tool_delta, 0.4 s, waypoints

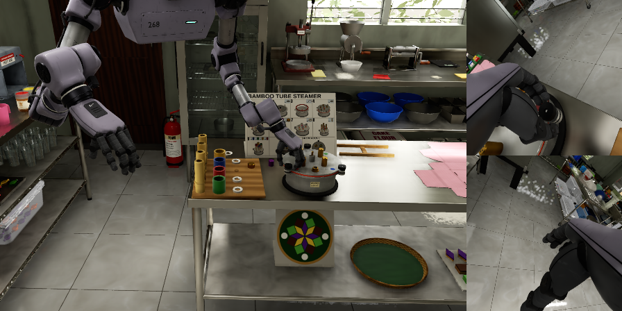R -264 392 812, 0 100 0, 89 0 -45, 96, tips 15 -12 123, 26 105 124, 5 106 125, -16 106 122, -40 102 103. L 211 687 1379, -2 100 0, -86 -1 51, 41, tips 15 -19 124, 23 -74 125, 5 -75 125, -11 -40 66, -27 -38 59. Base. Camera 806, 0 43 90, 100 0 0

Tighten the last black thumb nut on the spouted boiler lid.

R500500500t500500500i500500500r500500500 L501500500501499396499t500500500i500500500m500500500r500500500l500500500 B500500500
